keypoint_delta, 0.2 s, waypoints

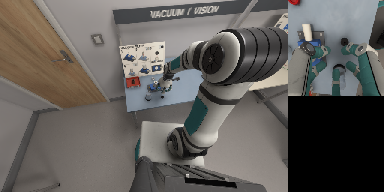R 158 676 458, -2 100 7, -68 4 -73, 47, tips 0 -32 147, 29 -10 146, 18 25 146, -18 25 146, -30 -10 146. Camera 785, 0 87 50, 100 0 0

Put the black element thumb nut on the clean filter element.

R503510495497500506508500486t500499500i499500500m500500500r500500500l501500500
